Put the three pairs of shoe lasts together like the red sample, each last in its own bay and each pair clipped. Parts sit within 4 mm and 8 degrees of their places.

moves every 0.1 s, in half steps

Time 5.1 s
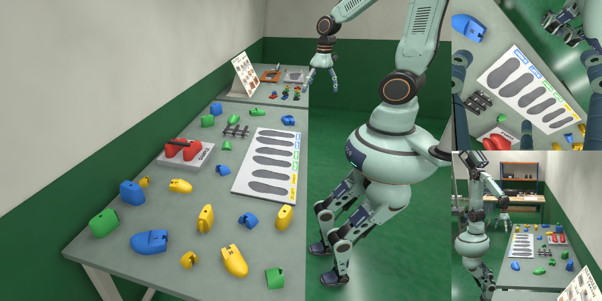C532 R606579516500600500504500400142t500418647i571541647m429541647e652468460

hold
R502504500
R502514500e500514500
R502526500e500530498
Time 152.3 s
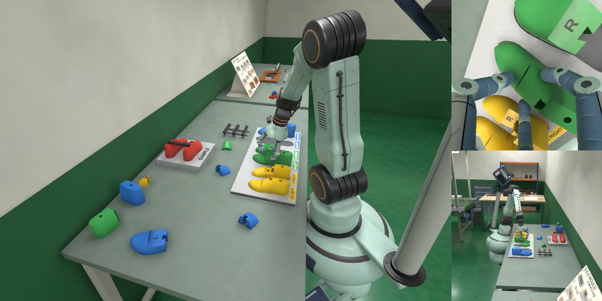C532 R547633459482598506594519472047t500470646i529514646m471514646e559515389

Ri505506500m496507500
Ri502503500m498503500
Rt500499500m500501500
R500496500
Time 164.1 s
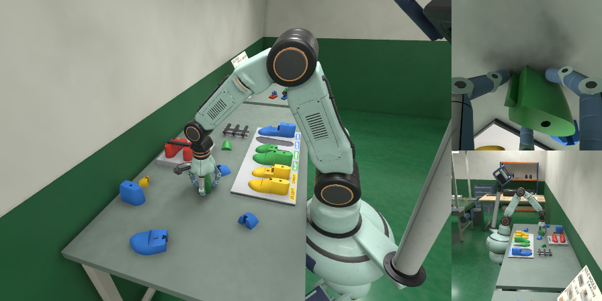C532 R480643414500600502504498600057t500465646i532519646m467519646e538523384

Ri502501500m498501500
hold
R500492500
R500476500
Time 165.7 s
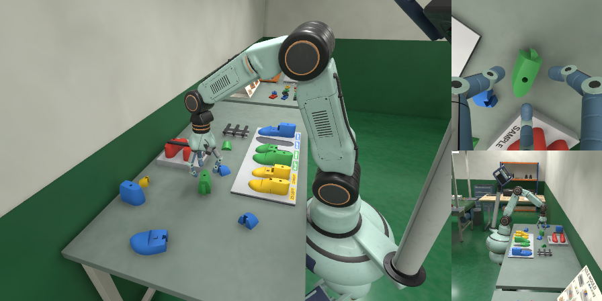C532 R480623418500600490400501509065t500459647i535520646m465520646e545520384

R501496508493410511500
R501496510493412511500
R501494510493410511500
R501494510493410513500t500499500i501501500m499501500
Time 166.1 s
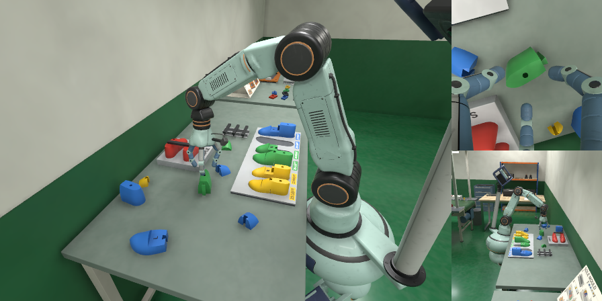C532 R481622420500599484417491445065t500459647i535520646m465520646e544520386

R501496510493412515500
R499496510493412517500
R499498510495416516500
R501500508495420516500
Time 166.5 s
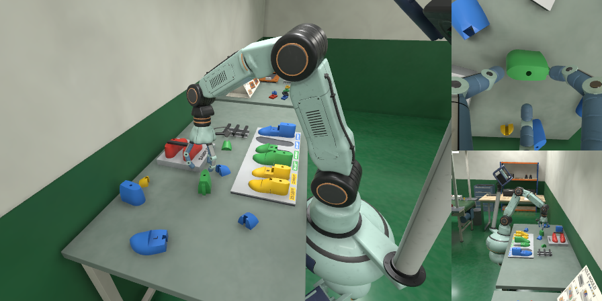C532 R481622423499598480469481407067t500459647i536521646m464521646e542521388

R501506506495438512500
R500512504497460508500
R500510502499478506500
hold
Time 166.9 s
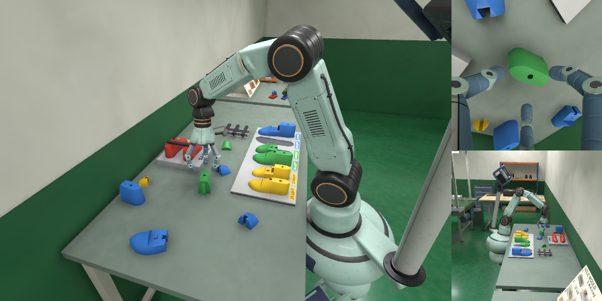C532 R481623423499597477497477403067t500459647i536521646m464521646e541522390

hold
R500500500
hold
R500506500
R500514502
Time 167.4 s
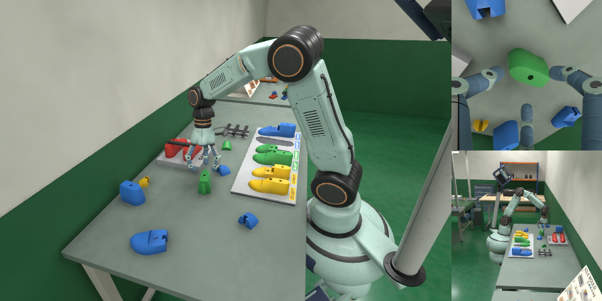C532 R481624424499597477496477403067t500459647i536521646m464521646e541522390

R500530502
R500550502
R500558502500498500500
R500554500
